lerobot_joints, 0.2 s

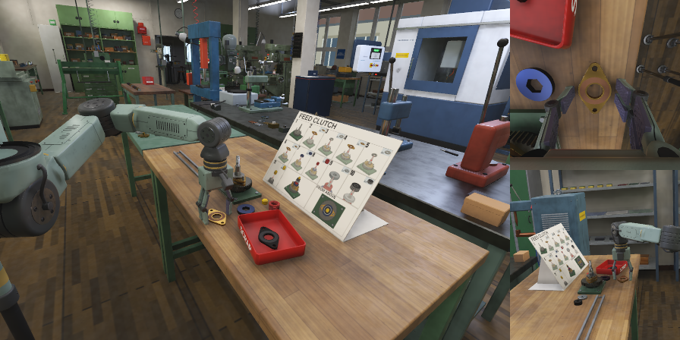R joints -68 104 84 119 75 88 35, 643 50 878, 0 0 -100, -100 -6 0, 68. Torso joints 618. Base. Camera 406 -575 1304, 46 80 -39, 87 -49 4
{"j1.pos": -67.8, "j2.pos": 104.0, "j3.pos": 84.5, "j4.pos": 118.5, "j5.pos": 75.1, "j6.pos": 88.0, "j7.pos": 35.3, "grip.pos": 57, "t1.pos": 618.0, "forward.pos": 0.0, "left.pos": 0.0, "turn_left.pos": 0.0}

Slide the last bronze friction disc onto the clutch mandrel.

{"j1.pos": -67.8, "j2.pos": 104.0, "j3.pos": 84.4, "j4.pos": 118.5, "j5.pos": 75.1, "j6.pos": 88.0, "j7.pos": 35.4, "grip.pos": 42, "t1.pos": 618.1, "forward.pos": -0.2, "left.pos": 0.2, "turn_left.pos": 0.0}
